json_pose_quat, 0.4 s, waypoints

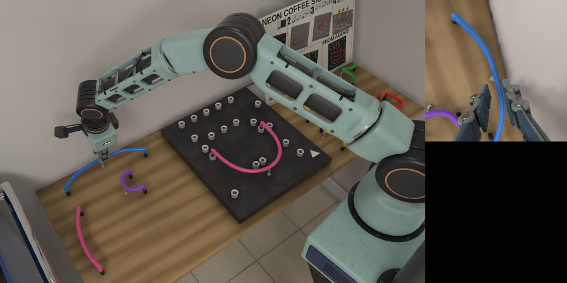R 684 275 841, 33 -5 -94, 93 -13 33, 21. Base. Camera -51 547 1695, 48 -46 -75, -69 -72 0
{"arm": {"position": [0.684, 0.275, 0.841], "rotation": [0.129, 0.743, 0.648, 0.110], "gripper": 0.021}, "base": [0.000, 0.000, 0.000]}

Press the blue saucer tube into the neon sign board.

{"arm": {"position": [0.699, 0.273, 0.804], "rotation": [0.136, 0.746, 0.641, 0.117]}}
